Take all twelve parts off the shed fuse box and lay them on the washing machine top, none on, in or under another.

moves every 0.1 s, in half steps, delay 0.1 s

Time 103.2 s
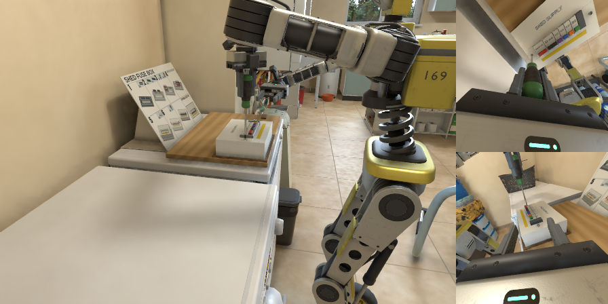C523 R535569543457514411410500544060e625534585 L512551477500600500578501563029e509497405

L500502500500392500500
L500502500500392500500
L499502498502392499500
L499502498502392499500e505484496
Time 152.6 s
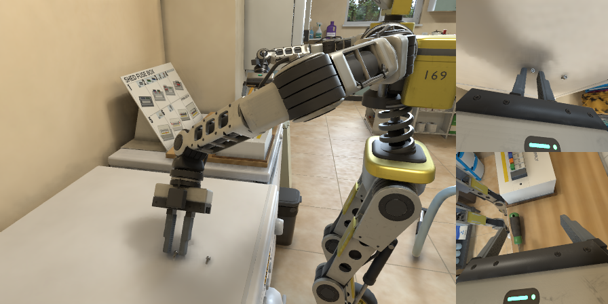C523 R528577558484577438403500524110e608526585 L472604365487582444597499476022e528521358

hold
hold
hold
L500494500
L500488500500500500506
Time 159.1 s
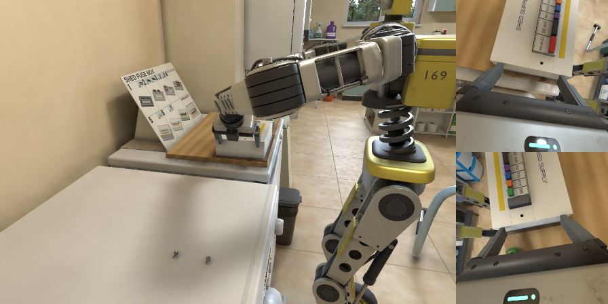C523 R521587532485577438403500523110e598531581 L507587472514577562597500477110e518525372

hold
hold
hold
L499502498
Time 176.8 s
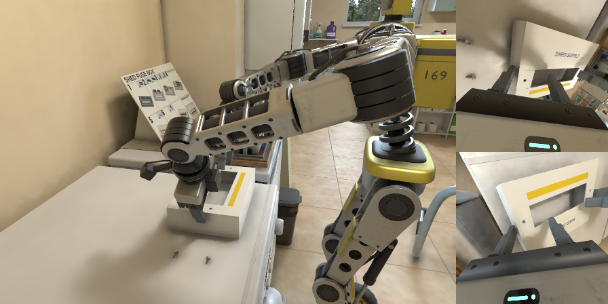C523 R495591432488588453479452415066e552533509 L486591389511588547520452585066e545518345

hold
hold
R503496489
hold
R502496491 L501498510
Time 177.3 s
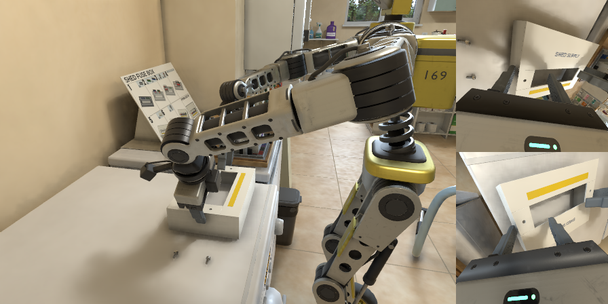C523 R496591431488588453479452415066e552533509 L486591389511588547520452585066e545518345

R500498494 L500498508
R501498498 L501498504
R504496501 L502498499
R503496503 L500496494
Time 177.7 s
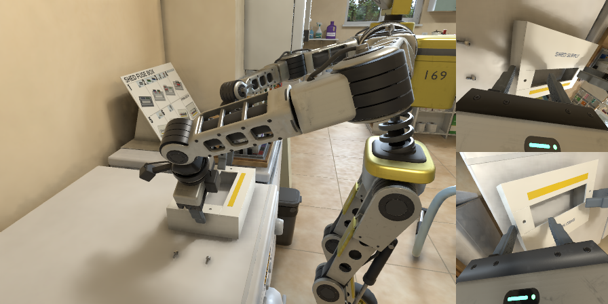C523 R496591432488587452480450416064e552534510 L486591389511587548520451585064e545518345

R502494508 L497492490
R503490510 L497486490
R503480512 L498478492
R503470512499500498500 L501470498500502500500
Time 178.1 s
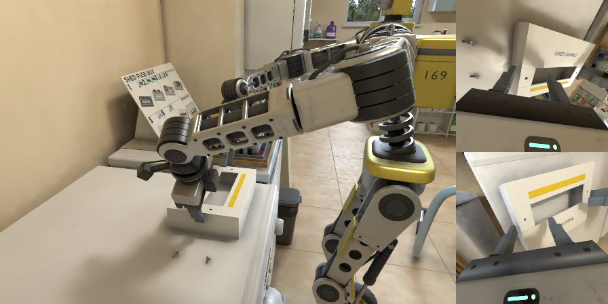C523 R497589434488586451480450416064e551533514 L486589387512587549520450584064e546517345

R504462513497502497500 L504464505499506502500
R505458519495506495500 L507466519497512505500
R507454525493510491500 L512470534497518505500
R512456534490516486500 L517476551496524507500
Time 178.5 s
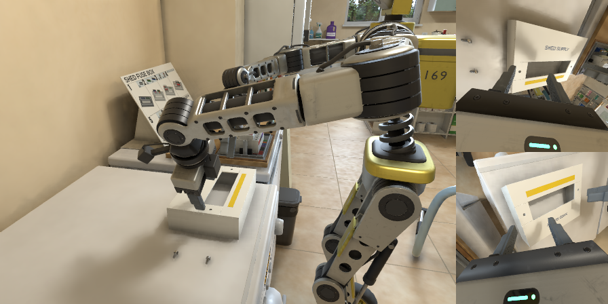C523 R498580438489585449474448419064e551529520 L487581391513588546529452583064e547517344

R513458540485520484494 L520482563494530510500
R516462548482522482500 L523486573493534510500
R517466551482522480489 L525488574493534510500
R518476555482522480500 L525490574493534510500
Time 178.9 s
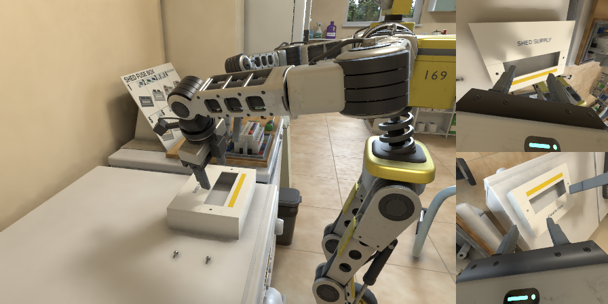C523 R501572447491580441455444431052e554529534 L492578405516591538551459576064e543517346

R518484555481524478495 L523490574494536510500
R518492555481524478500 L524490576495536512500
R518496557482524480494 L524490576495534512500
R519500559482524480500 L523490574493534510500
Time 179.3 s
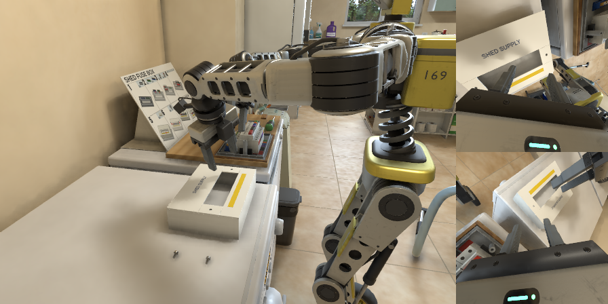C523 R505569459491573432436444448041e560532548 L497576421517594530572468561064e535517352

R517500560482524480494 L523488573493534510500
R519502559482522480500 L523488573493534512500
R519502559482522480494e525514530 L523490573495536512497e451462554
R517500560482524480500e549514548 L521490573494536510500e449456562
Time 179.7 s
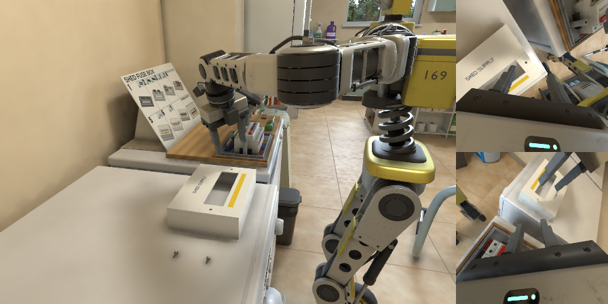C523 R509569472489565425420449468029e570537560 L502574437516597520588477542063e525514362

R517500560482524480495e553516547 L519488574493534512500
R517502560482524480500e554518543 L523492574493534510500
R515500558482524480494e553510539 L523490574493534510500
R517502560482524480500 L521492573494532510500
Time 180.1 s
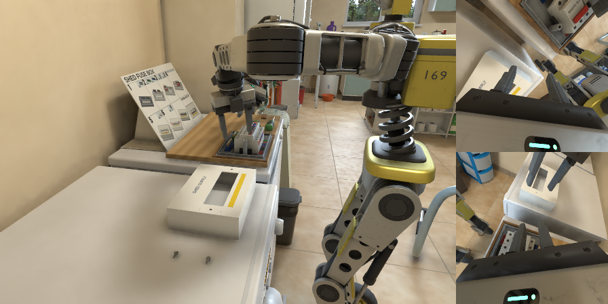C523 R512569483484557420411457487018e579539567 L506572451512598512596485522061e517510373

R515500560482524480494 L516492572494530510500
R517500560482524480500 L516496570496528509500
R517500560479524479496 L517498568496526509500
R515500560480524481500 L517498566496524507500
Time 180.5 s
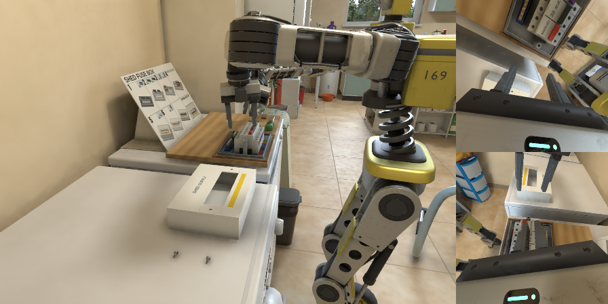C523 R515569496477549416405470509005e590541575 L509571466507600506600493501061e510508390

R515502560482522480500 L514500565496524507500
R515502560484522480500 L513504561496522507500
R513504559484522482500 L513508554496520507500
R513506552485520484500 L510514543497514505500
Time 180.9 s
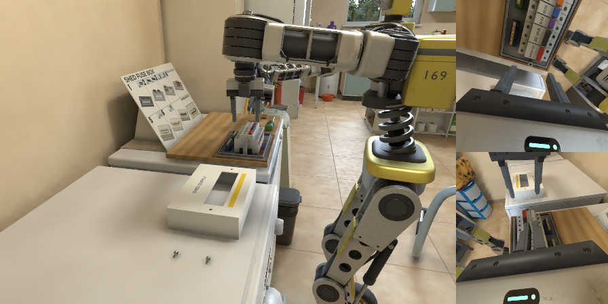C523 R519570511468541415405489531006e605542580 L513571481502600501598498482061e507507409

R511512545486516487504 L505522532499510504500e500502537
R507518531491512490504 L503532518501506502500
R504524520494508493500 L503536510500504500500
R503528510497504497497 L501536504
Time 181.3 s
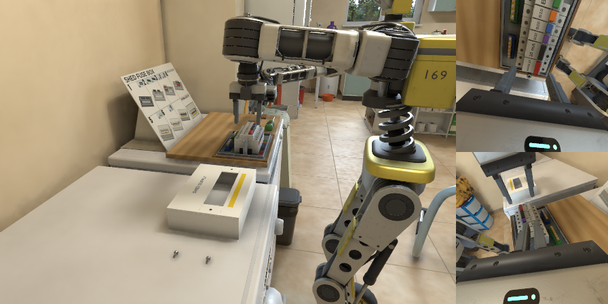C523 R520573518463537415408499540009e610543581 L514578486500600500597500477061e507509415

R503532503499502498500 L499530502
R500528500 L500520500
R499524498 L500512500
R499514498
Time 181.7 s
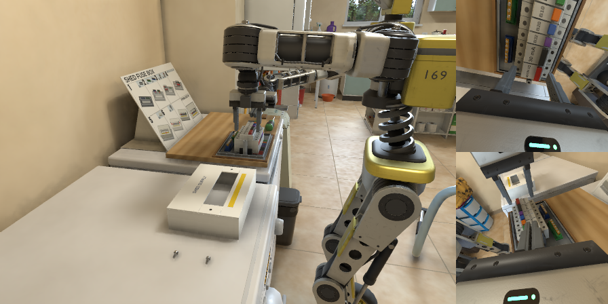C523 R521579518462537415409500541002e611545580 L514582486500600500597500477061e507511416

R500510500
hold
hold
hold
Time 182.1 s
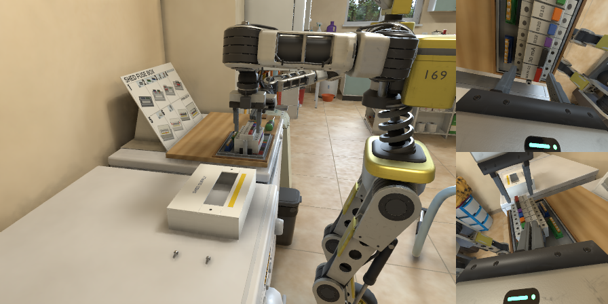C523 R520580518462537415409500541002e611546580 L514583486500600500597500477061e507511416

L499502498
R500502500 L499504498500500500496
R499506498 L502506499
R499508498 L502510499501500502495
R500508500 L500514500
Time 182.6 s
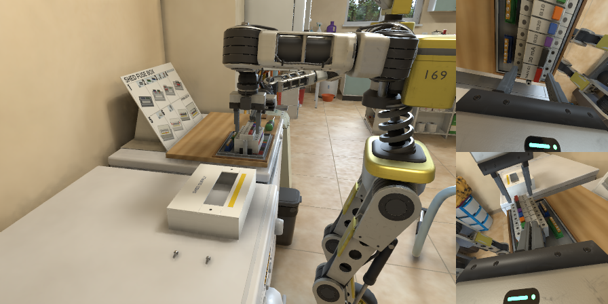C523 R520581518462537415409500541002e610546580 L514583486500600500597500477056e507512416

R500508500 L500516500500500500500
R500510500 L500514500
L500512500
L501508502
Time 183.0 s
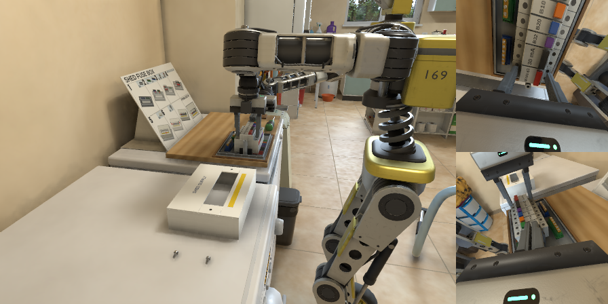C523 R520582518462537415409499541002e610547579 L514587486500600500597500477056e507514416

L501506502
hold
hold
hold
L500500500500500500460
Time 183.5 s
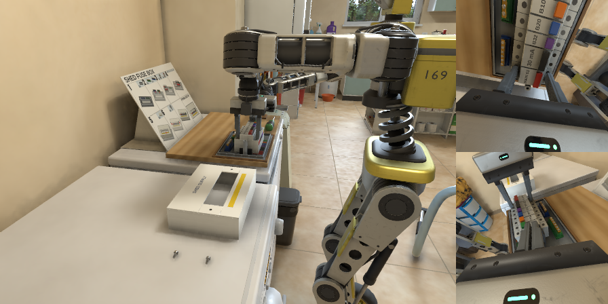C523 R520582518462536415409499541002e610547579 L514588486500600500597500477056e507514417

L500500500500500500460
L500500500500500500460
L500500500500500500490
L500500500500500500490
L500500500500500500490
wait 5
L500498500
hold
L500496500
L500494500
L500492500
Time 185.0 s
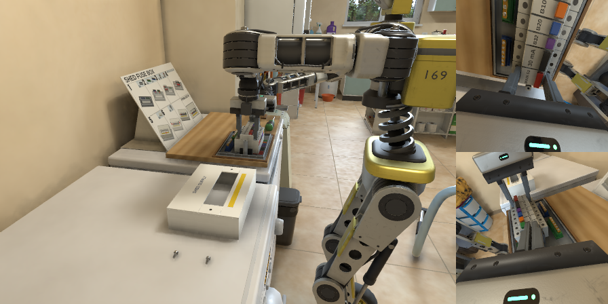C523 R520582518462536415409500541002e610547579 L514588486500600500597500477044e507514416

hold
L498496501
hold
hold
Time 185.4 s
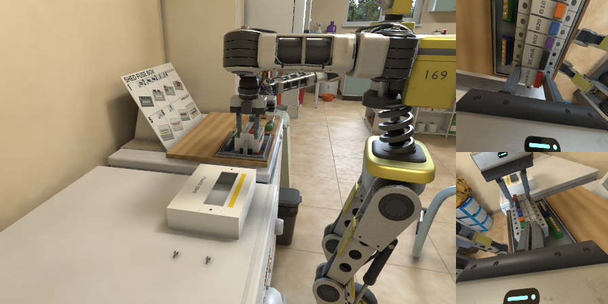C523 R520582518462536415409499541002e610547579 L514586486500600500597500477044e507513416

hold
L500498500
L500494500
L500488500
L500480500
L500468500
